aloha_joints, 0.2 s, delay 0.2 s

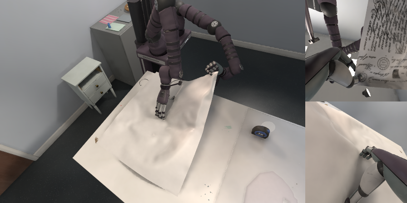R joints -1 28 -45 126 51 -22 -2, 373 -545 895, 20 -1 -98, 10 -99 3, 114, tips 16 -48 119, 21 134 124, 4 135 123, -12 134 119, -31 134 100. L joints -7 98 42 40 61 92 152, 544 -327 1093, 19 -83 52, 93 -2 -38, 0, tips 15 -34 140, 16 -43 142, 7 -38 65, -9 -36 58, -23 -35 52. Torso joints 594. Camera 664 -994 1754, -40 42 -81, 83 54 -13
[-0.128, 1.714, 0.728, 0.705, 1.067, 1.613, 2.655, 0.00, 0.015, -0.034, 0.140, 0.016, -0.043, 0.142, 0.007, -0.038, 0.065, -0.009, -0.036, 0.058, -0.023, -0.035, 0.052, -0.022, 0.489, -0.785, 2.202, 0.888, -0.389, -0.041, 1.00, 0.016, -0.048, 0.119, 0.021, 0.134, 0.124, 0.004, 0.135, 0.123, -0.012, 0.134, 0.119, -0.031, 0.134, 0.100, 0.594]

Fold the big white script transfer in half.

[-0.129, 1.715, 0.728, 0.703, 1.067, 1.614, 2.656, 0.00, 0.015, -0.044, 0.137, 0.017, -0.033, 0.137, 0.007, -0.038, 0.065, -0.009, -0.036, 0.058, -0.023, -0.035, 0.053, -0.070, 0.513, -0.796, 2.201, 0.962, -0.391, -0.051, 1.00, 0.014, -0.048, 0.119, 0.022, 0.133, 0.124, 0.004, 0.134, 0.123, -0.012, 0.134, 0.119, -0.031, 0.133, 0.100, 0.594]
